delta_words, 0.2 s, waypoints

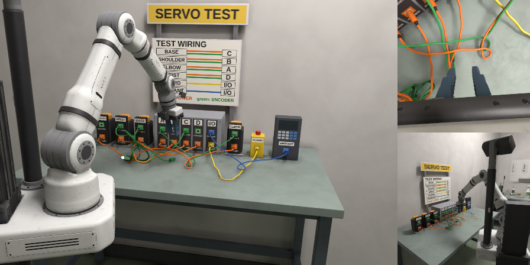R -103 401 1423, 15 97 19, 78 0 -62, 28. Base. Camera 557, 1 27 96, 100 -2 0

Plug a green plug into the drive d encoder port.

R left 2 down 9 near 4 tipaway 1 ccw 1 tipright 1 open 3 B500500500
